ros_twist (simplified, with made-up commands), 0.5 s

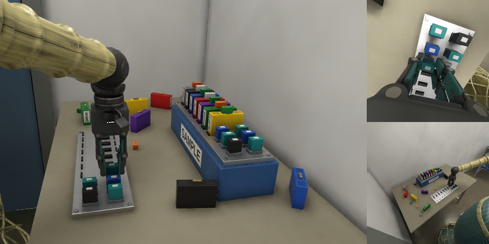R 553 -281 64, 0 0 -100, -100 -3 0, 29. Base. Camera 543 -950 435, 24 90 -37, 97 -24 5

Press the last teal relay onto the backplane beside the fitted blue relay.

twist: {linear: {x: 0.001, y: 0.002, z: -0.016}, angular: {x: 0.00, y: 0.00, z: 0.00}}
gripper: {position: 0.000}
cmd_vel: {linear: {x: 0.000, y: 0.000}, angular: {z: 0.000}}
